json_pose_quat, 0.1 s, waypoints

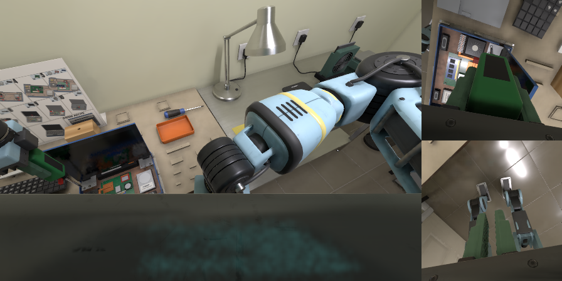R 227 -22 972, 1 0 -100, 0 -100 0, 11. L 309 448 1017, 0 0 -100, 87 50 0, 42. Base. Head 0 54. Camera 105 0 1418, 58 0 -81, 0 -100 0
{"right": {"position": [0.227, -0.022, 0.972], "rotation": [0.001, -1.000, 0.000, -0.003], "gripper": 0.011}, "left": {"position": [0.309, 0.448, 1.017], "rotation": [0.002, 0.502, 0.865, 0.002], "gripper": 0.042}, "base": [0.000, 0.000, 0.000], "head": [-0.001, 0.949]}

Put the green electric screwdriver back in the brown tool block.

{"right": {"position": [0.228, -0.022, 0.971], "rotation": [0.001, -1.000, 0.000, -0.002]}, "left": {"position": [0.309, 0.448, 1.022], "rotation": [0.001, 0.502, 0.865, 0.001], "gripper": 0.032}, "base": [-0.001, 0.000, 0.000], "head": [-0.013, 0.949]}
